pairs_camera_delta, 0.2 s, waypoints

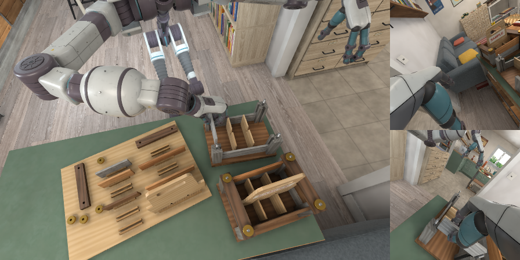R 67 -35 721, 10 48 87, 96 -28 5, 3, tips 27 44 154, 34 69 156, 9 66 153. L 512 -304 684, 8 50 86, -34 -80 49, 119, tips 21 14 152, 30 -130 154, 6 -130 154. Camera 1523, -7 -50 -86

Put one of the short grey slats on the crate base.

R: position x=+1 y=+3 z=+6 rotation rx=+0.1 ry=-0.2 rz=-0.1 grip=-3 thumb thumb_x=+1 thumb_y=+23 thumb_z=-8 index index_x=-4 index_y=-14 index_z=-6 middle middle_x=-1 middle_y=-8 middle_z=-4 | L: position x=+0 y=+0 z=+0
